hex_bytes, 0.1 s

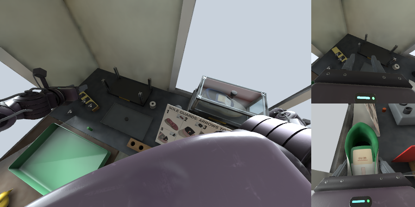R 772 661 194, 70 67 -25, -34 0 -94, 87. L -363 400 337, -1 57 82, 100 0 1, 51. Base. Camera 1625, 0 85 53, 100 0 0

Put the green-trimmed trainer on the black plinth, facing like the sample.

8BA7FE70E8558147BC4D77FE7FC7FF8008008008A6800800800
